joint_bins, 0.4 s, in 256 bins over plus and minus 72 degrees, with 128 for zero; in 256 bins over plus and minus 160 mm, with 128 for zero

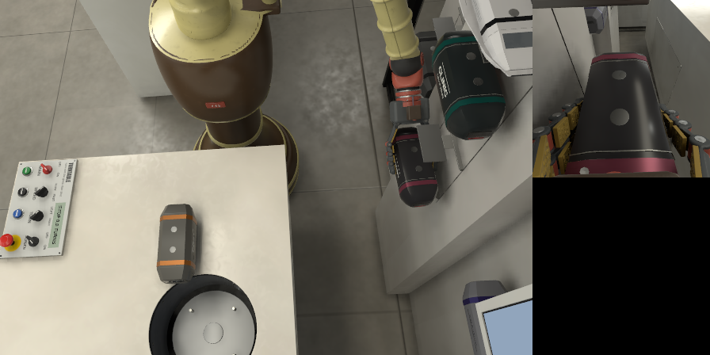R joints -69 41 33 82 83 -51 -28, 475 555 113, 84 4 -54, 5 -100 0, 92. Torso joints 358. Camera 953 227 1186, -40 -6 -91, 3 100 -8

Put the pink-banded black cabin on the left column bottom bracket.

128 128 128 128 128 128 128 199 128
